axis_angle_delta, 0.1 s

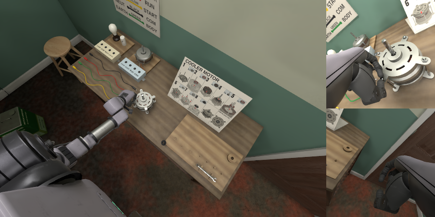R 265 -415 196, 0 0 -100, 99 -15 0, 8, tips 15 30 109, 22 63 110, 5 43 74, -11 40 66, -27 38 59. L 376 437 73, 8 3 -100, -93 -35 -8, 0, tips 15 -34 108, 21 -51 107, 5 -45 64, -12 -42 57, -28 -39 52. Base. Head 40 69. Camera 203 36 949, 28 24 -93, 65 -76 0

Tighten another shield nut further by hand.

right position: 0.0 -0.1 0.0; gripper: 0.8; thumb: 0.0 0.0 0.0; index: 0.0 0.0 0.0; middle: 0.0 0.0 0.0; ring: 0.0 0.0 0.0; little: 0.0 0.0 0.0
left position: -0.1 -0.1 -0.5; rotation: 0.79 0.57 -0.22 0.1; gripper: 0.4; thumb: 0.1 0.2 0.0; index: 0.1 -1.1 0.2; middle: 0.0 0.2 0.9; ring: 0.0 0.2 0.6; little: 0.1 0.3 0.6
base: 0.0 0.0 0.0
